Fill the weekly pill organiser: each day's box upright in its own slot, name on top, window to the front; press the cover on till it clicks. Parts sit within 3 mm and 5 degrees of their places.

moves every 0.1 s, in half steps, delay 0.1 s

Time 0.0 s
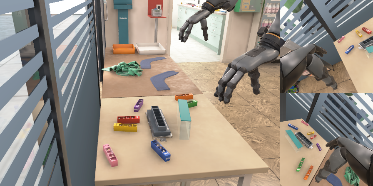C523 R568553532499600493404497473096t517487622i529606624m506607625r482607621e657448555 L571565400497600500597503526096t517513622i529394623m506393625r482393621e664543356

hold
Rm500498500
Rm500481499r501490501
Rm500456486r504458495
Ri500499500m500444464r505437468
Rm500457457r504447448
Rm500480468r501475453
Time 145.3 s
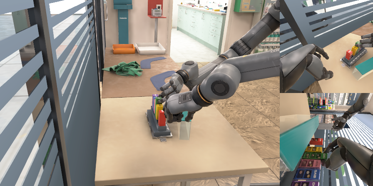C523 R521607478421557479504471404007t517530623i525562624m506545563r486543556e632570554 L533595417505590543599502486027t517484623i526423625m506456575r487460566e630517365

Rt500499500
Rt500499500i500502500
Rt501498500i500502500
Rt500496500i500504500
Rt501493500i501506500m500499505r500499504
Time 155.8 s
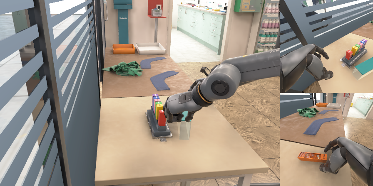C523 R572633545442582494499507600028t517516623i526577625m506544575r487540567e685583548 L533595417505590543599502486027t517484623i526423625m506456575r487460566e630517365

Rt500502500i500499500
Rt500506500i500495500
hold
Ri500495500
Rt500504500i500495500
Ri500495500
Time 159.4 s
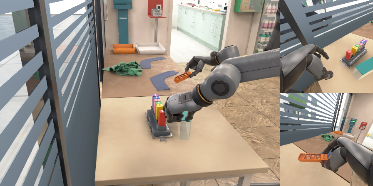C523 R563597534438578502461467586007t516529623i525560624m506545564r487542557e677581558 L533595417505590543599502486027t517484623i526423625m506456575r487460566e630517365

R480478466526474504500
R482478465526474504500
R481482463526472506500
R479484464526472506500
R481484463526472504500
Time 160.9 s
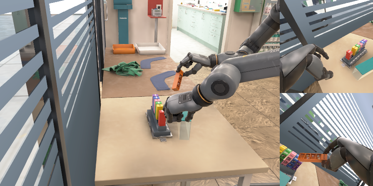C523 R547587504425566504434425495007t516529623i525560624m506545564r487542557e653571573 L533595417505590543599502486027t517484623i526423625m506456575r487460566e630517365

R486494448526472504500
R486492446526472504500
R483492444526472504500
R483494444526472504500
R483496444526472504500t505514496r500501500
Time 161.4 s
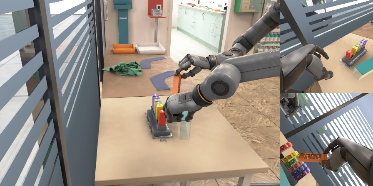C523 R543585490421562500444428460007t516529623i525560624m506545564r487542557e643567573 L533595417505590543599502486027t517484623i526423625m506456575r487460566e630517365

R483496444528472504500e453476492
R482494447528472504500
R480494449526472504500
R482496449526472504500
R481496453525472502500
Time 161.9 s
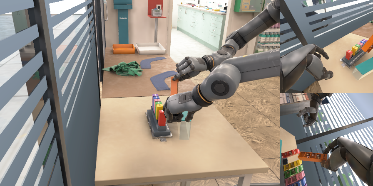C523 R537584476419559495461440430008t518528623i525560624m506545564r486543557e631561570 L533595417505590543599502486027t517484623i526423625m506456575r487460566e630517365

R476496458525472502500
R472498465526472504500
R471500470528472504500
R470500478526474504500e455450492
R470500484523474503500t502514496
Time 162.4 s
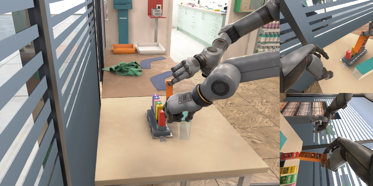C523 R530583466419557489484459410008t518528623i525560624m506545564r486543557e619552566 L533595417505590543599502486027t517484623i526423625m506456575r487460566e630517365

R473506490521478501500
R476512495517482502500
R481512498511488502500
R487510499506492501500
R494504499504496499500
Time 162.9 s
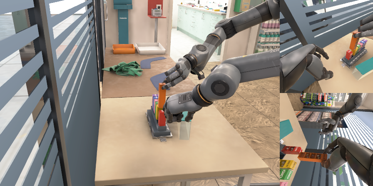C523 R523586464420557484501474403007t517529623i525560624m506545564r486543557e612545563 L533595417505590543599502486027t517484623i526423625m506456575r487460566e630517365

R500502500502498500500
hold
hold
hold
R500498502500498500500
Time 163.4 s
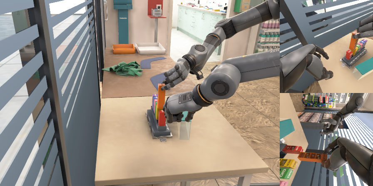C523 R523586464420558484501475403007t517529623i525560624m506545564r486543557e612545563 L533595417505590543599502486027t517484623i526423625m506456575r487460566e630517365

R500500502502496500500
R501502504502494502500
R502502502
R502504502500498500500
R502506500
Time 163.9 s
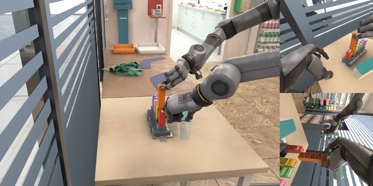C523 R523586464420557482505476403007t517529623i525560624m506545564r486543557e612546563 L533595417505590543599502486027t517484623i526423625m506456575r487460566e630517365

R502508500
R502510500
R500510500
R498512500
R498512500
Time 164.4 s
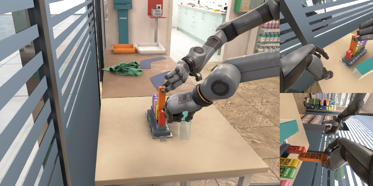C523 R523589464420558482505476403007t517529623i525560624m506545564r486543557e614548562 L533595417505590543599502486027t517484623i526423625m506456575r487460566e630517365

R500512500
R502510500
R500510500
R500512500
R502512500
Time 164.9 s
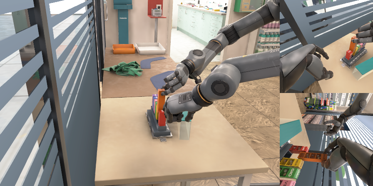C523 R523592464420558482505476403007t517529623i525560624m506545564r486543557e616553560 L533595417505590543599502486027t517484623i526423625m506456575r487460566e630517365

R502510500
R500510500
R500510502
R500510502
R500512500
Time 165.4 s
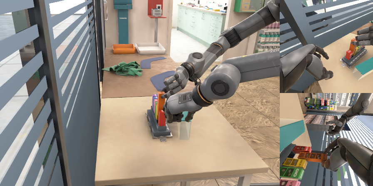C523 R523595464420558482505476403007t517529623i525560624m506545564r486543557e618556559 L533595417505590543599502486027t517484623i526423625m506456575r487460566e630517365

R500512498
R500512500
R502510500
R500510500
R500512500
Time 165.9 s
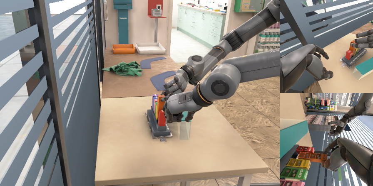C523 R523598464420557482505476403007t517529623i525560624m506545564r486543557e620559557 L533595416505590543599502486027t517484623i526423625m506456575r487460566e630517365

R502512500
R502510500
R500508500
R500504500
R500504500
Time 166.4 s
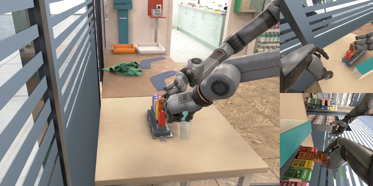C523 R523601464420558482505476403007t517529623i525560624m506545564r486543557e622563554 L533595417505590543599502486027t517484623i526423625m506456575r487460566e630517365

hold
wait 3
R500500502
hold
R500500502
R500500502
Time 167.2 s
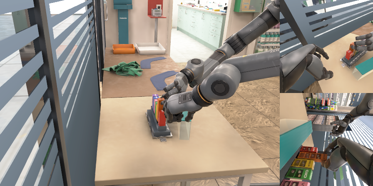C523 R523602464420557482505476403007t517529623i525560624m506545564r486543557e623563554 L533595417505590543599502486027t517484623i526423625m506456575r487460566e630517365

hold
R500502500
R500504500
R500504502
R500504502
R500506500
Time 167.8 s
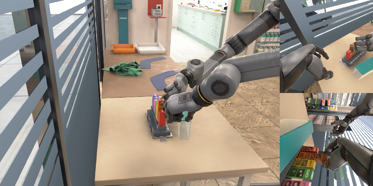C523 R523602465420558482505476403007t517529623i525560624m506545564r486543557e624564553 L533595416505590543599502486027t517484623i526423625m506456575r487460566e630517365

R500508498
R500508500
R500508500
R500508500
R500508500
